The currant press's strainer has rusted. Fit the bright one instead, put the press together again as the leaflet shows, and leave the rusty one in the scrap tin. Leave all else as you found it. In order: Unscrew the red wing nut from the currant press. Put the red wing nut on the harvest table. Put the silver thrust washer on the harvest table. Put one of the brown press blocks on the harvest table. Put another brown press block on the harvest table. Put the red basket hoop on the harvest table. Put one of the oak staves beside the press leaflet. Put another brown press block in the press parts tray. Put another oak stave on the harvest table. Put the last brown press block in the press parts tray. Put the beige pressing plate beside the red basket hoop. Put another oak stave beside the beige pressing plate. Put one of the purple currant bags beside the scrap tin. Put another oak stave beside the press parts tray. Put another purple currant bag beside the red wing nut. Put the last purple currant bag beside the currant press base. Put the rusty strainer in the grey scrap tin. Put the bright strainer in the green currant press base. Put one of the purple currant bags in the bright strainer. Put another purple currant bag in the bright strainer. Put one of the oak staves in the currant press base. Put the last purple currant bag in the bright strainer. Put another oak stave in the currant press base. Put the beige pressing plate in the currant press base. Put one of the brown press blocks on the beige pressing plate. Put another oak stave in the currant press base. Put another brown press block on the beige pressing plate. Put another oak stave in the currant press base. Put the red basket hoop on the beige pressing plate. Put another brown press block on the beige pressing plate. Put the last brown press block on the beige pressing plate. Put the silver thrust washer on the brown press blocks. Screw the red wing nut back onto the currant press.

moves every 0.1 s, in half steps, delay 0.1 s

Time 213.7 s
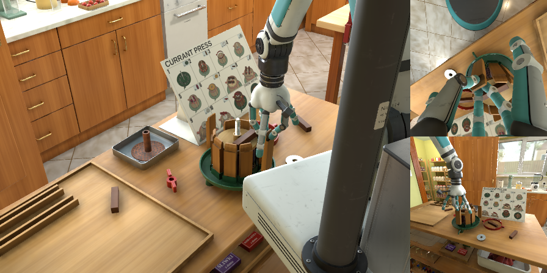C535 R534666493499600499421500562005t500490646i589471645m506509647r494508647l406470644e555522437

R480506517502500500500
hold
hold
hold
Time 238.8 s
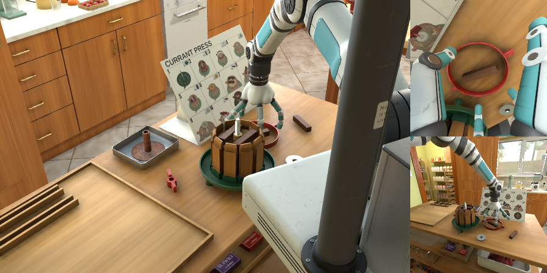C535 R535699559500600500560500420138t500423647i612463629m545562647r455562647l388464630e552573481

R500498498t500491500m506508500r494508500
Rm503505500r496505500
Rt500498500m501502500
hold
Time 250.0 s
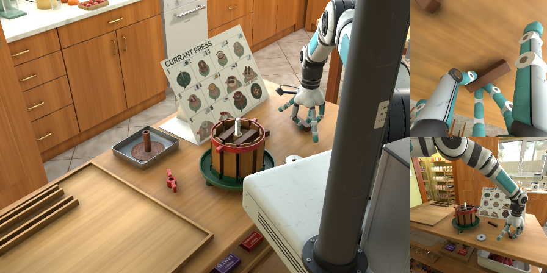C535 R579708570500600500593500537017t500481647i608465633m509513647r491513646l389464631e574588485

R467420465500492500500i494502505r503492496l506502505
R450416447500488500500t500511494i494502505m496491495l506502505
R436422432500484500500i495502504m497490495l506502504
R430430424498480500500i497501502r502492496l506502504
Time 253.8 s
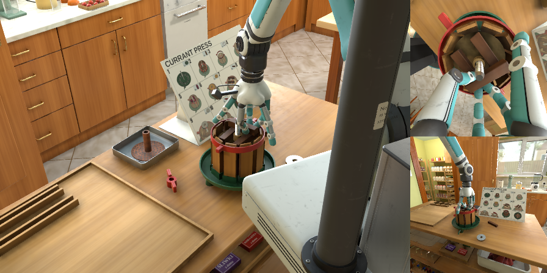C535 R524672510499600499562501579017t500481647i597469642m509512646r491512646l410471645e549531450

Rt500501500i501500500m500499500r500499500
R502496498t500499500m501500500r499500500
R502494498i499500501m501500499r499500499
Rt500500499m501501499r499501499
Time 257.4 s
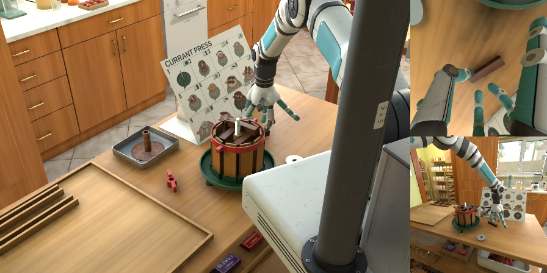C535 R540703561500600500463500593039t500473646i613464629m516522646r484522646l389464631e554577482

R500524498t500505500m497496500r503496500
R500508498t500505500m497496500r503496500
Rt500505500m497496500r503496500
R502500498t500505500m497496500r503496500
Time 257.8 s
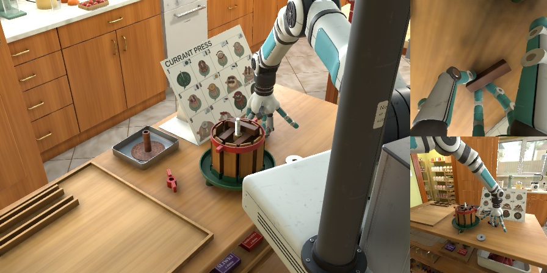C535 R540709561500600500463500593028t500479647i613464629m513518647r487518647l390465632e554582483

Rt500505500m497496500r503496500
Rt500501500m499499500r501499500
Rt500504497i498500501m498496497r502496497l498499498
Rt500509494i495501504m496493495r504493495l501500501
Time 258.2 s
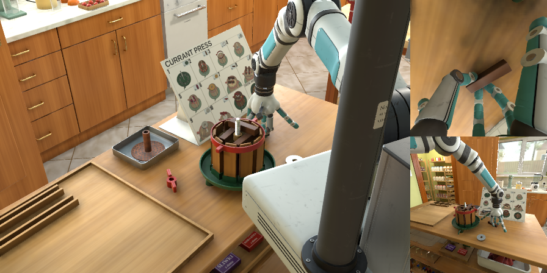C535 R540710561500600500463500593021t500482647i613464629m511516647r489515647l390464632e554582483

R500494498t500511494i494502505m495492495r505492495l505501504
R500476498t500511494i494502505m496493496r504493496l507502505
R500452498i494502505l507502505
R500422498i494502505r503493496l506502504
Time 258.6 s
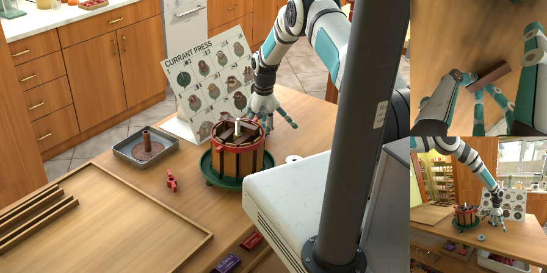C535 R540708561500600500463500593018t500483646i607465634m509515646r490514646l395466636e554580483

R496400498500496500500i494502504m497492496l506502504
R488390494500488500500i494502504l506502504
R478392489500478500500i494502504r502492497l507502504
R461398481498468500500i493502504l506502503
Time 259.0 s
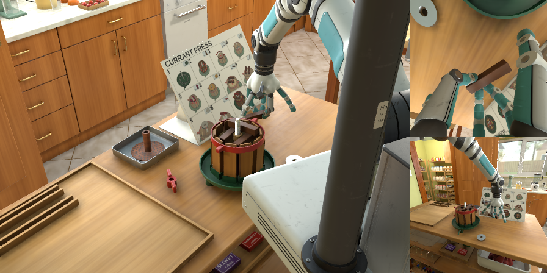C535 R538685561500600501457499590018t500483646i599468640m509514646r491514646l403468641e554562476

R451406473498458500500i494502504m498492497l505502503
R447416466498448500500i495502502m498492496r502492496l505502502
R447426460500442500500
R450438451500436500500
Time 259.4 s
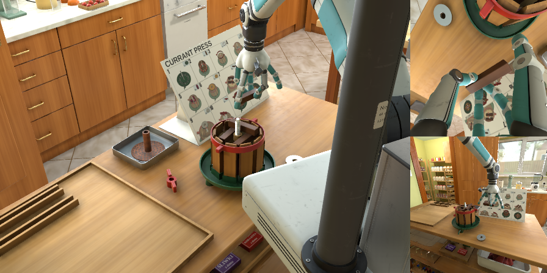C535 R527665554500600500428500570018t500483646i592470644m509514646r490514646l410471645e550549468

R458448443498434500500i498501501m499492496
R464458437498432500500
R468466431500430500500
R474472427500428500500
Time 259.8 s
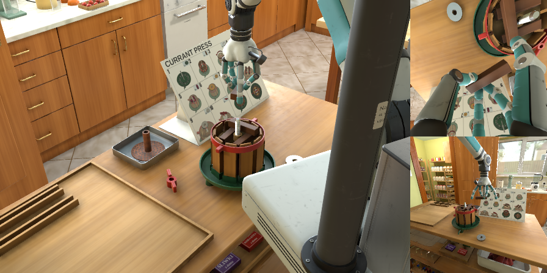C535 R519656543500600500405500532018t500483646i590471645m510514646r490514646l411471645e548541460

R478478425498428500500
R480484425498428500500m499492497r501492497
R482486425498428500500
R482488425498430500500
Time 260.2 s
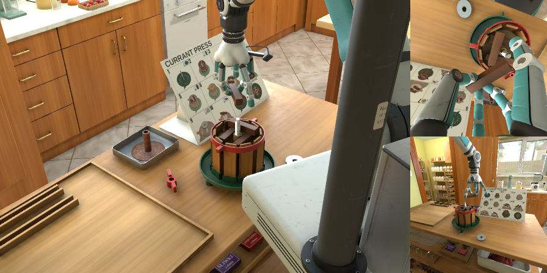C535 R513651527500600500403500477018t500483646i589471645m510514646r490514646l411471645e547531449

R482492427500432500500
R484508432500438500500
R488526444498448500500r500491496
R493552468498468500500
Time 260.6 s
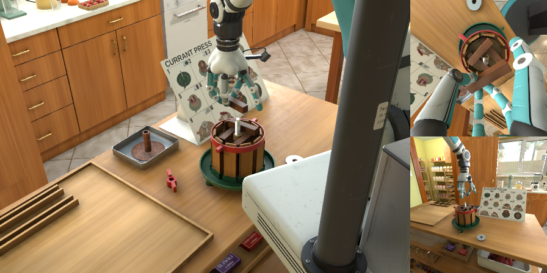C535 R508651509500600501431501428018t500483646i589471645m510514646r490514646l411471645e546525439

R498570488
R502566496500498502500
R504548498m500491496
R506524498
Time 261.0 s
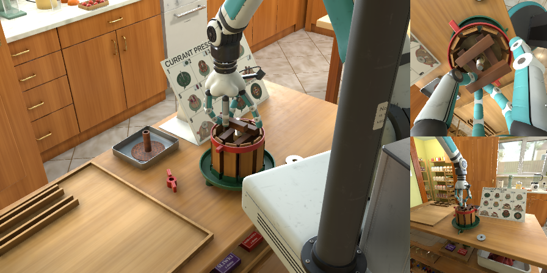C535 R507664507500600500438500421018t500483646i589471645m510514646r490514646l411471645e543529444

hold
hold
hold
hold
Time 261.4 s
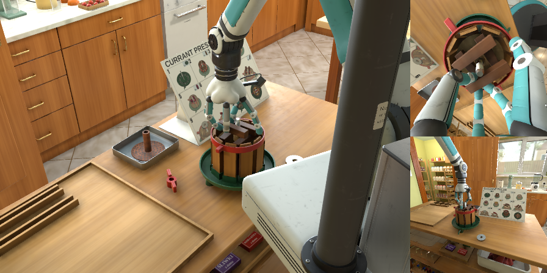C535 R507667507500600500438500422018t500483646i589471645m510514646r490513646l411471645e542530446

hold
Rm501492497r499492497
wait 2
R504506498
R504516498500502500500
R504518498
R502516500
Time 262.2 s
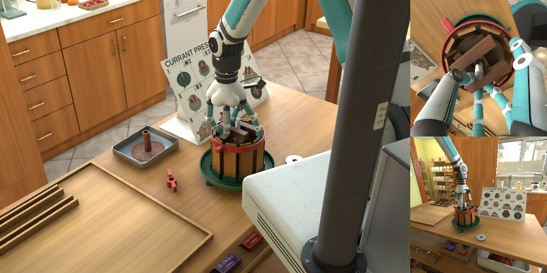C535 R508670506500600500437500422018t500483646i589471645m510514646r490513646l411471645e542531446

hold
hold
R504498498
hold
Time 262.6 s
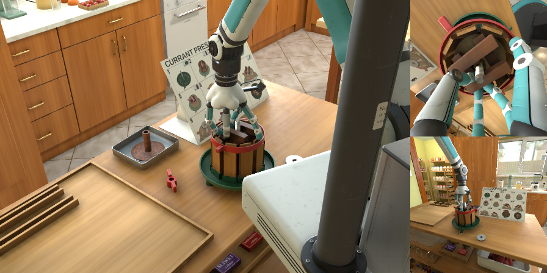C535 R508671507500600500437500422018t500483646i589471645m510514646r490513646l411471645e541532448

hold
hold
R502496498t500506497m501496499r499496499
Rt500501500m500499500r501500500
R502496500t500499500m500501500r500501500
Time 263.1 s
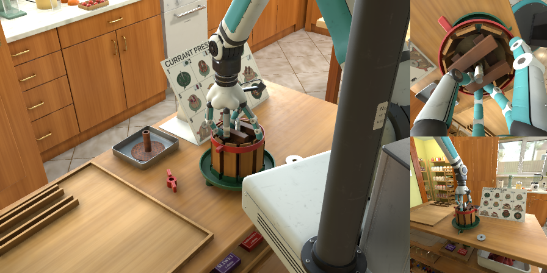C535 R508671506500600500437500422019t500482646i589471645m510514646r490514646l411471645e541532448

R502496500m501501500r499501500
R502494498t500500499
R502492498t500499500i502499499m501501500r498501500l498499499
R504478500t500495500i503499499m503504500r496504500l497499499
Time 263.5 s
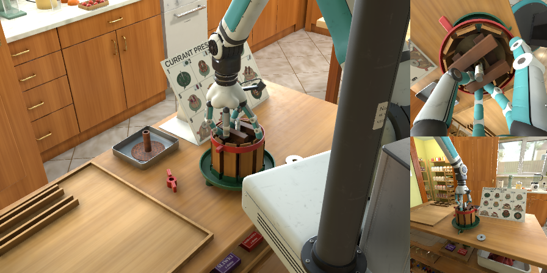C535 R507671506500600500437500422022t500480647i589471645m511515646r489515646l411471645e541532447

R504458500t500493500i512496493m504505500r496505500l487496493
R504434498t500495499i513496492l484495491
R506420500500502500500t500498500i513496492l485495490
R520428505500506500500i511496492l489496491
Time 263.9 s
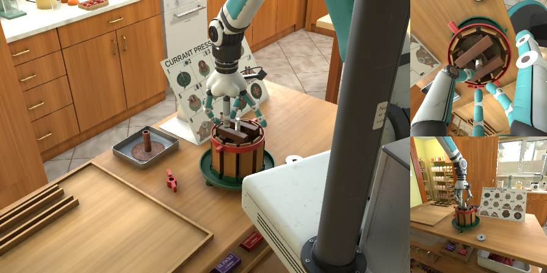C535 R508660506500600500437500422034t500474646i601468639m514520646r485520646l397467637e544528443

R540448511498514500500t500498500i509497493m502503500r498503500l496498496
R567476518498524500500t500495500m504505500r496505500l496499497
R591500523500530500500t500491500m506507500r495508500
R603518525500534500500t500490500i503499497m506509500r494509500
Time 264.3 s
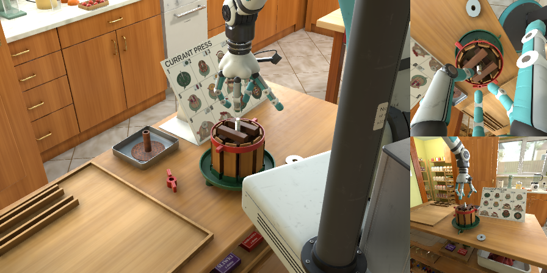C535 R519651510500600500427500432042t500470646i611464631m517523646r483523646l392465633e550523438

R605530525500536500500t500489500m507509500r493509500l496499496
R599546525500534498500t500491500m506509500r494508500l497499497
R591560523500532498500t500494500i502499498
R583576521502528498500
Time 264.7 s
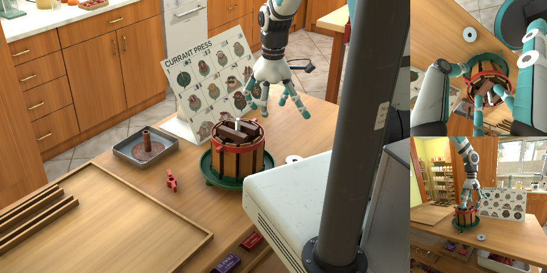C535 R540660516500600499412499453068t500458647i611464631m525534646r476534646l388464630e557525444

R573588518502524498500
R560598514500522500500i500500499
R550604510502518500500
R542600509502514498500i501500499
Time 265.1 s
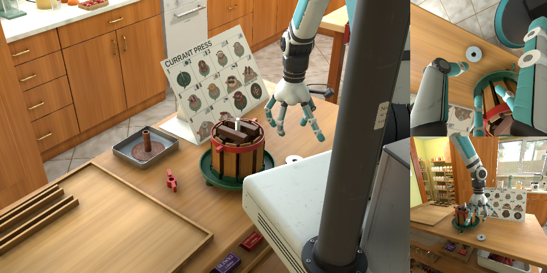C535 R555680520499600499404499471072t500456647i612464630m526536646r474535646l387464629e562535457

R532586507502510498500i502499498
R518566503502506500500
R508544500i503499497
R502520500
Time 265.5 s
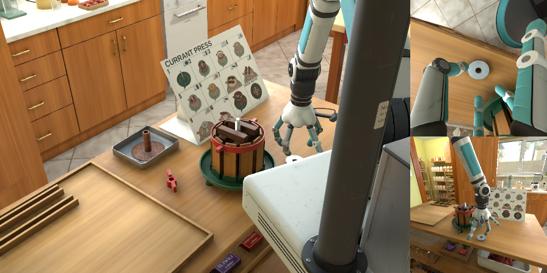C535 R561699522500600500403500477072t500456647i611464631m526536646r474535646l387464629e565548470

R500506498
hold
hold
hold
hold
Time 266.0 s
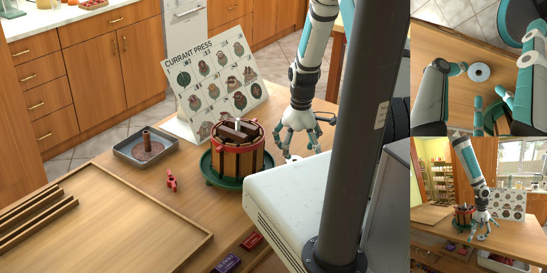C535 R561700522500600500403500477072t500456647i611464631m526536646r474535646l387464629e565549470

hold
R500498498
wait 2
R502520496
R504540496t500502500i502499498m500499500r501499500
R504546496t500505500m498497500r502497500
R502538498
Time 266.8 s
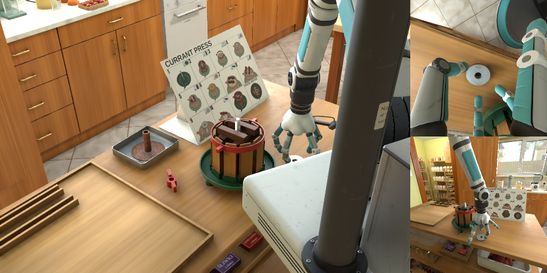C535 R561704521500600500403500477072t500456646i611464631m526536646r474535646l387464629e565552472

R500522498t500505500i501500499m497497500r502497500
R500508498t500505500m498497500r502497500
R500502498t500505500m498497500r502497500
Rt500505500m498497500r502497500
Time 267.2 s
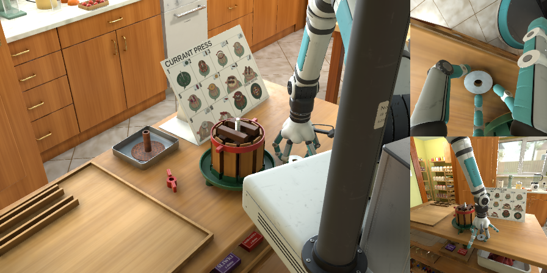C535 R561710521500600500403500477061t500463646i612464630m523532646r477532646l387464629e564556475

R500500498t500505500m498497500r502497500
R500502498t500499500m498497501r502497501
Rm498497501r500501501
R502502498m497496500
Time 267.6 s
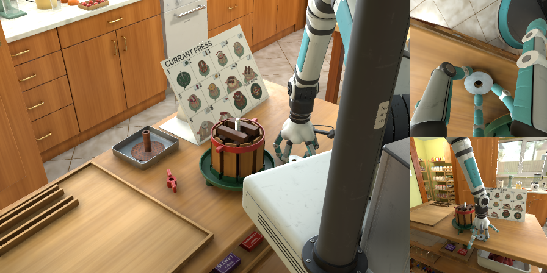C535 R561711521500600500403500477054t500467647i611464631m521529646r479529647l387464629e564557475

Rm496496500
Rt500501500m499499500r501499500
Rt500506498i501500499m497496498r503496498l502500501
Rt500511496i498501502m495493496r506492496l506502505
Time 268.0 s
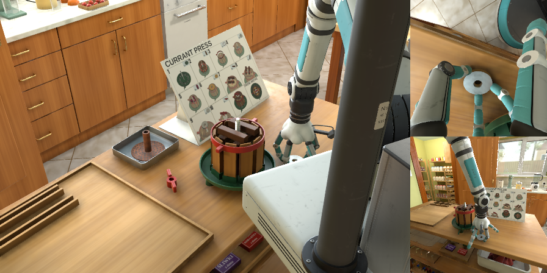C535 R561710521500600500403500477054t500465647i611464631m520527647r479529647l387464629e564557475

R502498500t500513495i495502505m493490496r508490496l506502505
R500478498i493502506m493491496l506502505
R500452498i493502505l506502505
R498418498i494502504l506502505
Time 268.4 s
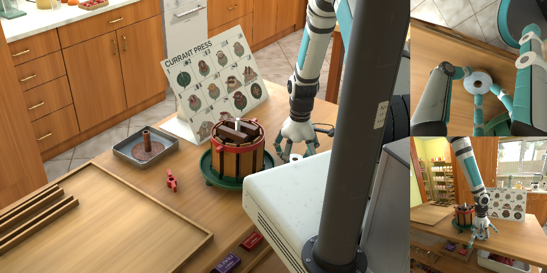C535 R561706521500600500403500477050t500467646i604466637m519526646r480528646l395466636e564553473

R492394496i496501503l506502504
R476382493500496500500i494502504l506502504
R458382489498492500500l507502504
R441386484498488500500i498501501l507502504
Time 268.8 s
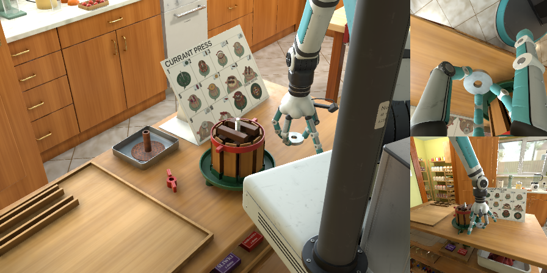C535 R558685520500600501403500475050t500467646i598468641m519526646r480528646l401468640e564541463

R429390480500484500500i498501501l507502504
R419398474500482500500i498501501l506502503
R409406473498482500500i497501502
R399420469498480500500
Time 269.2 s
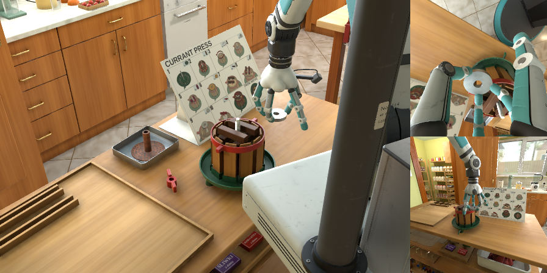C535 R538659515501600500408501462050t500467646i595470643m519526646r480528646l410471645e557525444

R395438467498478502500
R407470471498480502500
R427500478500484502500
R458524487500490502500
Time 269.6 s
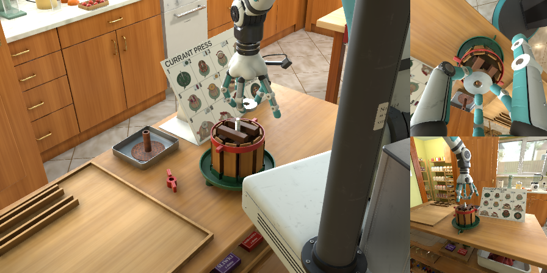C535 R520652509501600500413501450050t500467646i594470644m519526646r480528646l410471645e552523438

R486534494
R500524498
hold
R504498498
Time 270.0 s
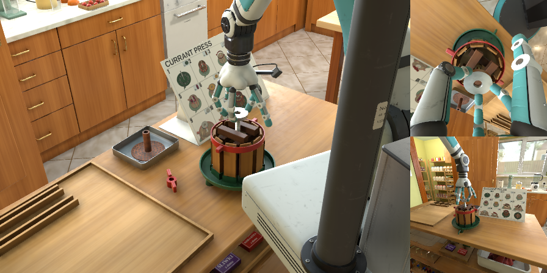C535 R516658508500600500415500447050t500467646i594470644m519526646r480528646l410471645e548525441

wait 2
R502498500
hold
R504498500
hold
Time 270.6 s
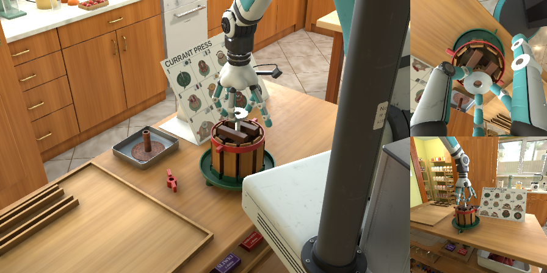C535 R516658508500600500415500447050t500467646i594470644m519526646r480528646l410471645e548525441

hold
hold
R504500498
R504502498
R504506498
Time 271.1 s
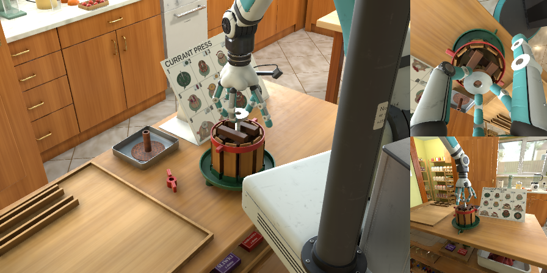C535 R516658508500600500415500447050t500467646i594470644m519526646r480528646l410471645e548525441

R504508498
R504508500
R502506500
R502508498
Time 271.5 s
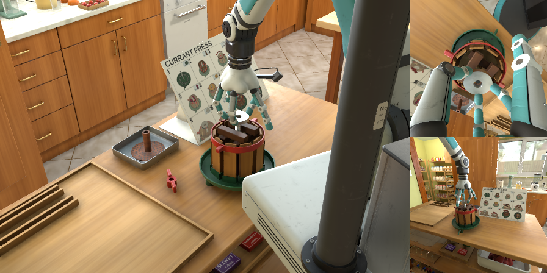C535 R516661508500600500415500447050t500467646i594470644m519526646r480528646l410471645e548526442

R502508498
R504508498
R504508498
R504508498
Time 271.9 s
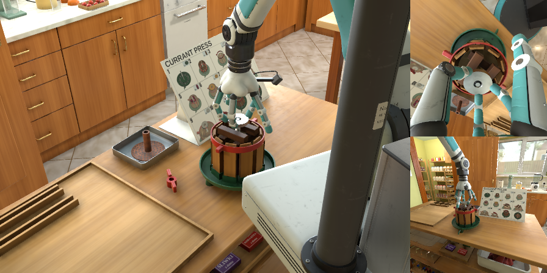C535 R516663508500600500415500447050t500467646i594470644m519526646r480528646l410471645e547527443

R504508498
R504508500
R504510500
R502510498
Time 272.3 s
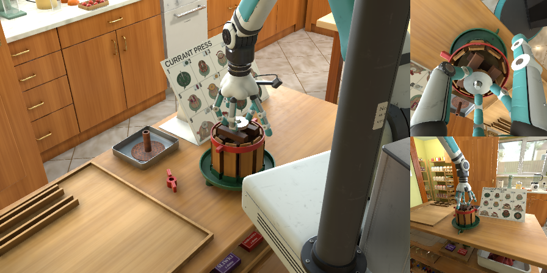C535 R516665508500600500415500447050t500467646i594470644m519526646r480528646l410471645e547528445

R502508498
R504506498
R504502500
R502496498
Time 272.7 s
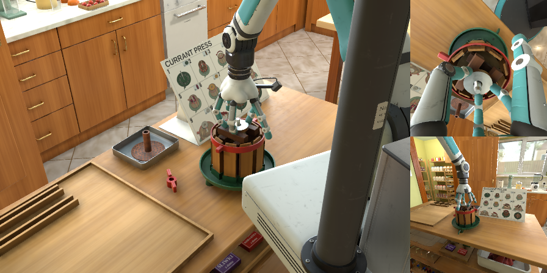C535 R516667508500600500415500447050t500467646i594470644m519526646r480528646l410471645e546529446

hold
hold
R504498500
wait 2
Rt500511496m495491497
Rt500505498m497496498r503495498
R504496500t500499500m499500500r500500501
R504494500m500501500r500501500
Rr500501500
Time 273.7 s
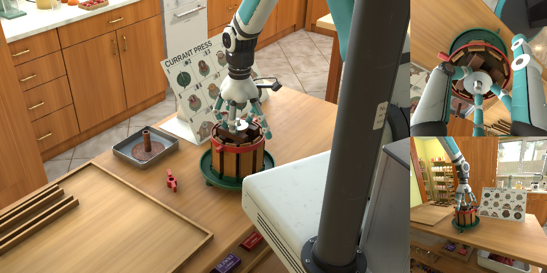C535 R516667508500600500415500447052t500466646i594470644m519527646r480529647l410471645e546529446

R502494498t500499500m501500500r500500499
R502492498t500498500m501501500r499501500
R502476498t500495500i502499499m503505500r497504500l497499499
R500458500t500492500i510497493m505507500r495506500l488496493
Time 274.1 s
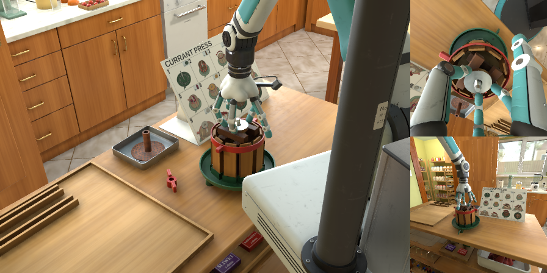C535 R516666508500600500415500447055t500465646i594470644m520528647r479530647l410471645e546529445

R486450500500502500500i510497493m505506500l487496492
R464452505500506500500t500502500i516494487m498497500r502497500l481494486
R432474510500510500500t500505500m497496500
R402500515500512500500t500505500i508497493m497496500
